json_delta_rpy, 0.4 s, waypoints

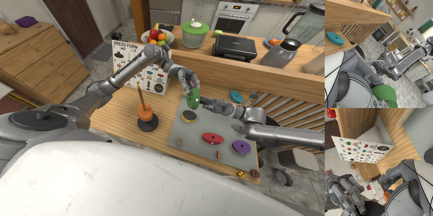R 466 -76 244, -24 84 49, 43 55 -72, 101, tips 9 -7 134, 25 110 135, 7 110 135, -11 44 71. L 454 -7 287, -82 -52 -22, -57 79 25, 19, tips 16 -35 136, 25 -70 137, 7 -70 137, -11 -43 72. Base. Camera 121 20 655, 49 16 -86, 31 -95 0

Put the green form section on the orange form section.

{"right": {"position": {"x": 0.7, "y": -0.9, "z": 0.0}, "thumb": {"thumb_x": -0.2, "thumb_y": -0.1, "thumb_z": 0.0}, "index": {"index_x": 0.2, "index_y": -0.6, "index_z": -0.1}, "middle": {"middle_x": -0.1, "middle_y": 0.4, "middle_z": 0.0}, "ring": {"ring_x": -0.3, "ring_y": 0.0, "ring_z": -0.9}}, "left": {"position": {"x": -9.2, "y": 90.0, "z": 99.2}, "rotation": {"roll": 14.7, "pitch": 15.5, "yaw": 15.2}, "grip": 0.05, "thumb": {"thumb_x": 3.9, "thumb_y": -19.1, "thumb_z": -5.4}, "index": {"index_x": -1.4, "index_y": 9.6, "index_z": -2.5}, "middle": {"middle_x": -0.5, "middle_y": 9.0, "middle_z": -3.2}, "ring": {"ring_x": -0.5, "ring_y": 0.0, "ring_z": -0.1}}}
